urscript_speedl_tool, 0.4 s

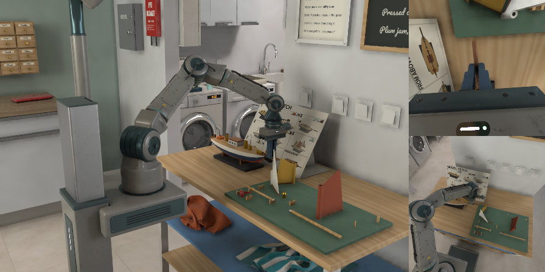R 278 569 1663, -2 100 0, -82 -2 -57, 7. Camera 671, 0 28 96, 100 0 0

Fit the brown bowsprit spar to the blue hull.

speedl(in_tool([-0.001, -0.002, 0.005, 0.00, 0.00, 0.00]), a=5)
rq_move(255)
